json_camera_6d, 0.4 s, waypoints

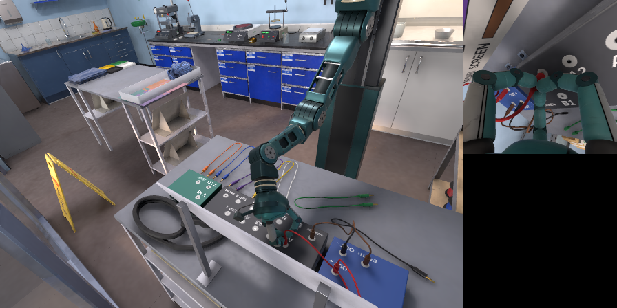R 147 242 661, 36 90 25, 37 -39 84, 6, tips 0 -14 136, 4 2 131, -13 7 136. Base. Camera 1503, -12 -79 -60
{"arm": {"position": [0.147, 0.242, 0.661], "rotation": [-0.855, 0.214, 0.472, 0.369, -0.389, 0.844], "gripper": 0.006, "thumb": [0.000, -0.014, 0.136], "index": [0.004, 0.002, 0.131], "middle": [-0.013, 0.007, 0.136]}, "base": [0.000, 0.000, 0.000]}

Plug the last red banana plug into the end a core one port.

{"arm": {"position": [0.148, 0.248, 0.667], "rotation": [-0.855, 0.212, 0.472, 0.368, -0.393, 0.843], "gripper": 0.000, "thumb": [0.000, -0.005, 0.130], "index": [0.000, 0.000, 0.128], "middle": [-0.001, -0.001, 0.127]}, "base": [0.000, 0.000, 0.000]}
